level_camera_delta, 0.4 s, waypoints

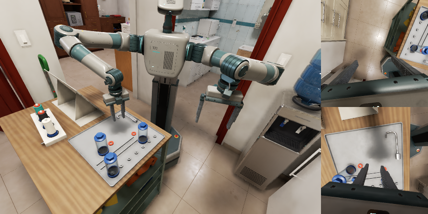R -204 586 663, -1 100 1, 82 0 58, 45. L 269 430 488, 0 100 0, -97 0 24, 128. Base. Camera 727, 5 60 80, 100 -8 0

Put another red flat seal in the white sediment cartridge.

R588593499499513499500 L500500500500500500500 B500500500
